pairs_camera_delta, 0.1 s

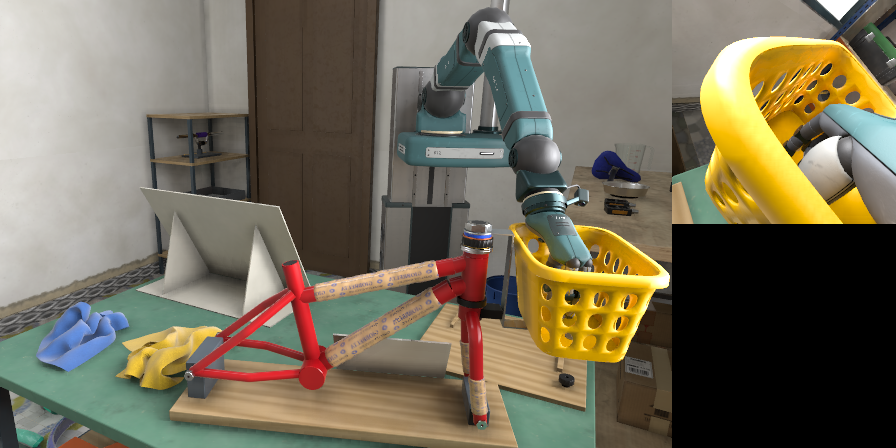R 342 122 734, -2 97 25, 5 25 -97, 16, tips 12 25 124, 19 66 125, 7 45 70. Base. Camera 1234, 2 -97 -26

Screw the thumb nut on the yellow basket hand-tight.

position x=+0 y=+0 z=+0 rotation rx=+0.0 ry=-0.1 rz=+0.1 grip=-8 thumb thumb_x=-13 thumb_y=+7 thumb_z=+0 index index_x=+13 index_y=-6 index_z=+0 middle middle_x=+0 middle_y=+0 middle_z=-1 | base forward=+0 left=+0 turn_left=+0.0
